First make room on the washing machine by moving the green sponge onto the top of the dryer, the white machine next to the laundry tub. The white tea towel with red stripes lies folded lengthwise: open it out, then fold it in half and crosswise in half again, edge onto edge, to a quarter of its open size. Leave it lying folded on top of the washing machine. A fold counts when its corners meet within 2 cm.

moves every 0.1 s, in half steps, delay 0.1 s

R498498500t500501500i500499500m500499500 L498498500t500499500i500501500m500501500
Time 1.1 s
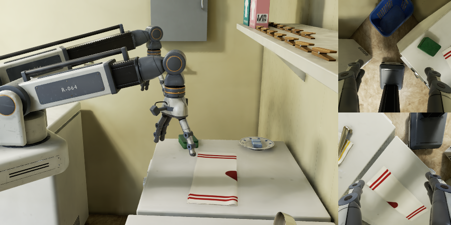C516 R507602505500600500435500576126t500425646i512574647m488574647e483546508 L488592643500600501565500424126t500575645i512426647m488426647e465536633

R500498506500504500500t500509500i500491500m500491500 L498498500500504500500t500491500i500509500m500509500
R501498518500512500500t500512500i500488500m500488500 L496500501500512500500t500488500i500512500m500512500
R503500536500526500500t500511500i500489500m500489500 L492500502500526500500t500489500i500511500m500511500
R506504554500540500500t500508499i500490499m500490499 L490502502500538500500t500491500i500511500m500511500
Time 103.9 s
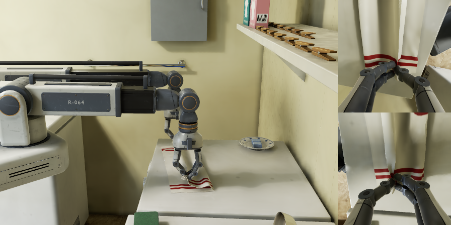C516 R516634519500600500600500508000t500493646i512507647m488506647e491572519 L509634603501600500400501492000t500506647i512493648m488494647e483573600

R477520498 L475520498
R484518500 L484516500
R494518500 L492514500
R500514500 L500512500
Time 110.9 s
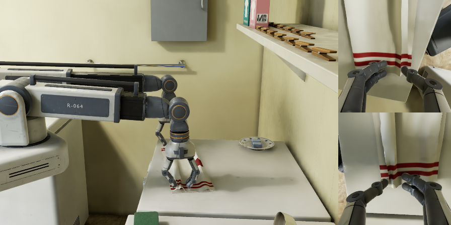C516 R513640515503600500600497509028t500478645i512523646m488523646e486576515 L505639604503600500400503491028t500522645i512477646m488477646e478576601

R507510502t500498500i500500501m500500501 L504512501t500502501
R502504500t500494501i500504501m500503501 L500506500t500503500i500498500m500499500
R496500499 Lt500502500
Rt500495501i500504500m500504500 L496500499t500504500i500497500m500496500
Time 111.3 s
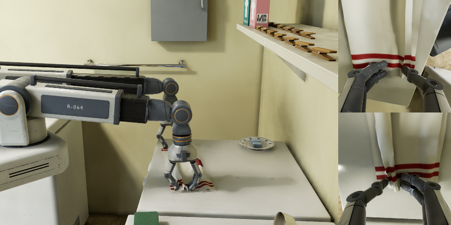C516 R514641515503600500600497509029t500477645i512523647m488522646e487577516 L506640604503600500400503491030t500524645i512476646m488477646e479578601

R494500500t500494501i500504500m500506500 L494500500t500504501m500496501
R491500498t500493501m500506500 L492498500t500507501i500497500m500494501
R491500498t500490501i500504500m500508500 Lm500494501
R491500498m500504500 L494500500t500508501i500497500m500493500
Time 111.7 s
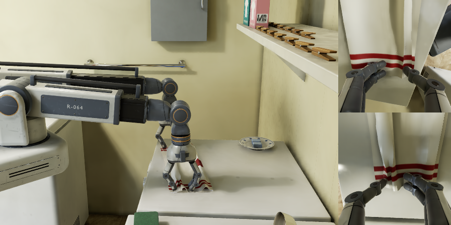C516 R513641515503600500600497509038t500473645i512527647m488529646e486577515 L505640604503600500400503491038t500528645i512473646m488473647e478578601

Rt500489500i500504500m500504500 L494500500t500507501i500497500m500494500
R493500498t500490500i500504500 L494500500t500508501i500496500m500493500
R491500498t500489500i500505500m500503500 L494500500
Rm500503500 L494500500t500506500
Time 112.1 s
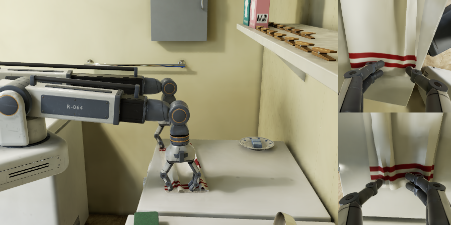C516 R512641515503600500600497509050t500464645i512531647m488532646e485577515 L505640604503600500400503491047t500533645i512470646m488467646e478578601

R494500500
Rt500496501i500499500m500500501 L496500501t500499500i500502500m500501500
Rt500504500i500496499m500497500 Lt500493499i500505499m500504499
Rt500508500i500494499m500494499 Lt500491499m500506499
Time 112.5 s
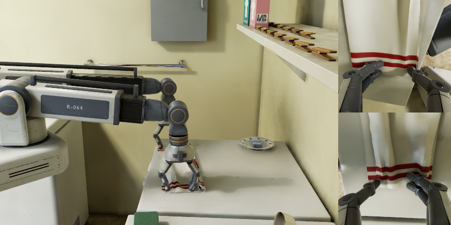C516 R512641515503600500600497509056t500460645i512533647m488533647e485577515 L504640604503600500400503491050t500535645i512469646m488466646e477578601

Li500504499
Rt500507500i500496500 Li500503500m500504500
Ri500497500m500497500
Rt500502500
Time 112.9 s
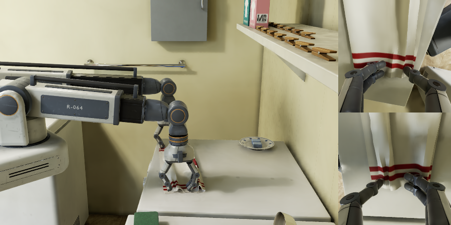C516 R511641514503600500600497509041t500468645i512526646m488527646e485577515 L504641604503600500400503491036t500527644i512475646m488471646e477578601

Lt500500501
hold
Lm500500501
R500500500500500500500m500500501 Li500500501
R500500500500500502500t500500501 L500500500500500502500
R500500500501500504500i500500501 L500500500501500504500
R498500500499500504500 Lm500501500
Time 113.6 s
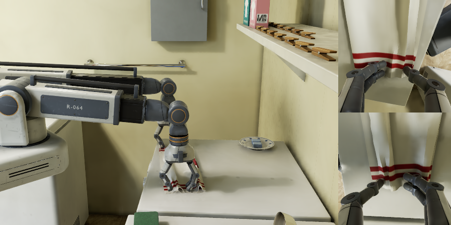C516 R512641514502600500600498509041t500468645i512526646m488526646e486577515 L504640604502600500400502491036t500527645i512475647m488472646e478578601

R496500501499500504500t500499500i500501500m500501500 L500500500499500502500t500501500m500499500
R494500500t500501500i500502500m500502500 Li500499500m500501500
R492500500t500494500i500510500m500510500 L502500500t500507500i500492500m500495500
R492500500t500496500i500507501m500507501 L502500500t500504500i500495500m500498500
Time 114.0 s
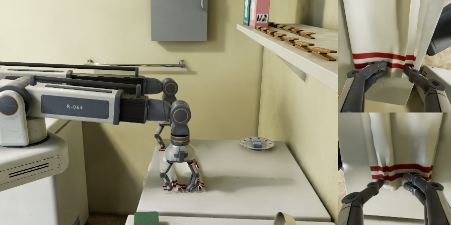C516 R511641515500600500600500509042t500468646i512527646m488527646e486577515 L504640604501600500400501491037t500528645i512475647m488472646e479578601

R492500500t500493500i500511500m500511501 L502500501t500508500i500489500m500491500
R492500500t500497500 L502500501t500501500i500495500m500496501
R492500500t500493500i500514500m500514500 L504500501t500505500i500489500m500490501
R492500500t500494500i500513500m500514500 Li500491500m500492501
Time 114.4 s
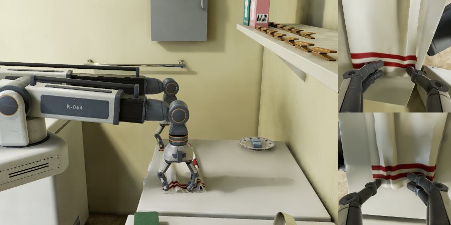C516 R510641514500600500600500508056t500462646i512536646m488535646e485577515 L505640604501600500400501491049t500534645i512468646m488468646e480578601

R494502500i500506500m500513500 L502500500i500493500m500491500
Rt500497500i500502500m500509500 Li500499500
Ri500499500 Lt500502500i500503500
Rm500503500 Lt500503501m500495501
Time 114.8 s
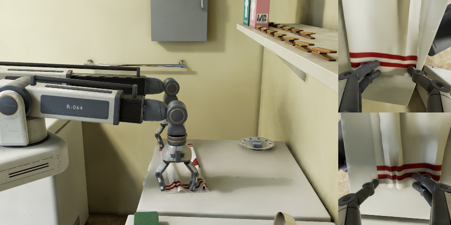C516 R509641514500600500600500508073t500457646i512546647m488547646e484577515 L506640604501600500400501491057t500536645i512460646m488463646e480578601

Ri500498500m500501500 Li500503500
Rm500500501 Li500503500
Ri500497500m500499501 Lt500504500
Ri500497500m500498501 Li500501500m500497501
R498500500i500497500m500497500
Ri500497500m500496500 Lt500504500
R498496500m500495500 L498496500m500497501
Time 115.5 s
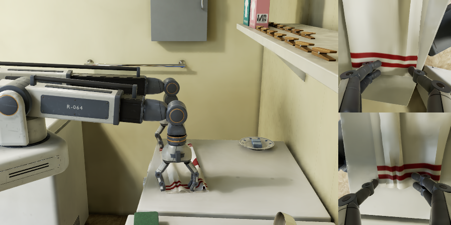C516 R509641514500600500600500509072t500456646i512543646m488547646e484577515 L506640604501600500400501491058t500538645i512464647m488462647e480578601

R498486500 L498488500m500498501
R500472500i500499500m500496500 L500476500t500498500i500502500m500501500
R502460501i500501500m500498500 L500466500t500493500i500504500m500506499
R511460503t500492500i500509500m500507500 L498466499t500492499i500505499m500507498
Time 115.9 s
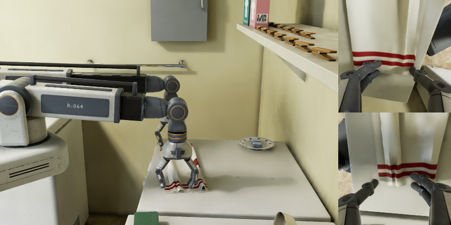C516 R509638514500600500600500508069t500456646i512542646m488543646e484575515 L506637604500600500400500491059t500539645i512464647m488461647e480576601

R525470508 L498474499t500499500i500498500m500502500
R534478510i500507500 L498482500500500502500m500499500
R536484512 L498488500
R534486510 L498490500t500502500
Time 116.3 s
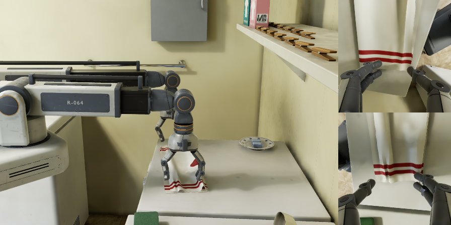C516 R515632516499600500600501508084t500449646i512550647m488549647e489570516 L506633604500600500400500491054t500536645i512464646m488464647e481572601

R527488510 L498492500
R516490506 L498494500
R507494502
R500496500
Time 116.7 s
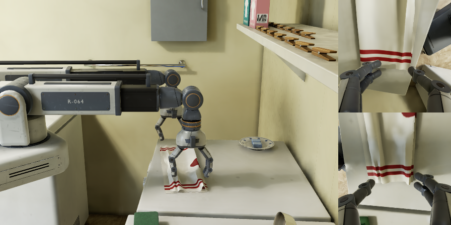C516 R520630518499600500600501508085t500448646i512550647m488550646e495569518 L506632604499600500400499491057t500537645i512463647m488464647e481571601

hold
hold
R498506499t500499500i500501500m500502500
R500516498500502500500
R501520498500504500500
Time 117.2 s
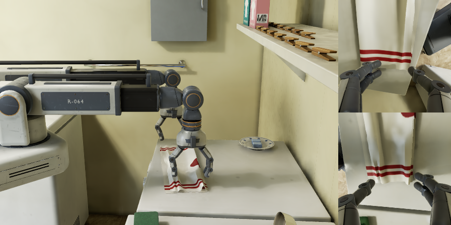C516 R520631518499600500600501508085t500448646i512550647m488550646e495569518 L506632604499600500400499491057t500538645i512463647m488464647e481571601

R501518498500504500500i500501500
R498520499
R496524499
R496526501
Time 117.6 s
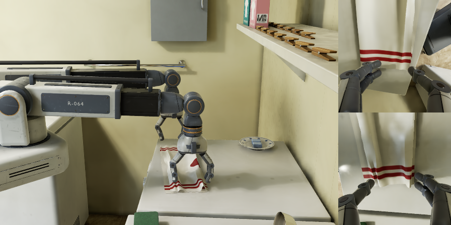C516 R521636517499600500600501506087t500448646i512551647m488551647e496573517 L506632604499600500400499491057t500538645i512463647m488464647e481571601

R496524501
R496516501
Rt500498500i500502500m500502500
R496500499
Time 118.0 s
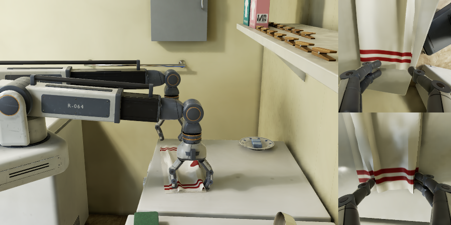C516 R520641517499600500600501506087t500447646i512551647m488552647e496577517 L506632604499600500400499491057t500538645i512463647m488464647e481571601

R494500500t500496500i500504500m500504500
R494498500i500504500m500504500
R494498500t500497500i500504500m500504500
R494498500t500497500i500505500m500505500
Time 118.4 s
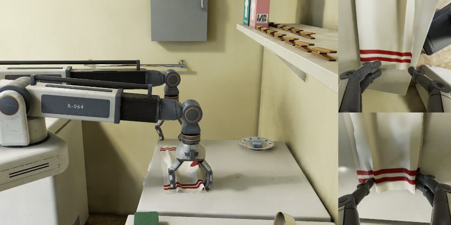C516 R520641517499600500600501506093t500444646i512554647m488555646e495577517 L506632604499600500400499491057t500538645i512463647m488464647e481571601

R492498500t500497500i500505500m500505500
Rt500496500i500507500m500506500
R494498500t500496500i500506500m500505500
R494498500t500495499i500507499m500506499
